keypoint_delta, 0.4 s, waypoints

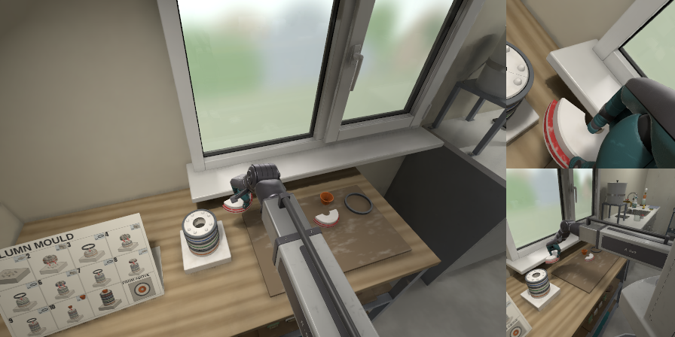R -41 663 558, 2 100 0, -54 1 84, 12, tips 15 23 122, 15 67 123, 7 32 71, -8 29 64, -17 31 56. Base. Camera 883, 0 68 74, 100 0 0

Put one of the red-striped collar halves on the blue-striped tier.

R423474452498500515503500488t502518495i503482496m500500500r500500499l500500501 B500500500
